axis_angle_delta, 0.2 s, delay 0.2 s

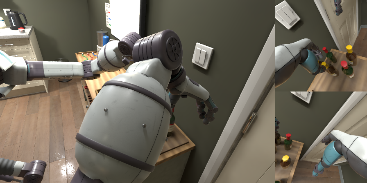R 852 -172 1069, 0 0 -100, 100 0 0, 119, tips 21 -13 152, 30 130 154, 6 130 155. L 835 85 998, 5 -1 -100, -94 34 -5, 34, tips 21 -31 153, 30 -85 155, 6 -85 154. Base. Camera 637 -504 1397, 16 83 -54, 99 -17 4

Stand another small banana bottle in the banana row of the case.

right position: 0.0 0.0 0.0
left position: 0.0 0.2 -3.4; rotation: -0.50 0.87 -0.02 0.7; gripper: 2.4; thumb: 0.0 -0.5 0.0; index: 0.0 0.6 0.0; middle: 0.0 0.4 0.0
base: 0.0 0.0 0.0
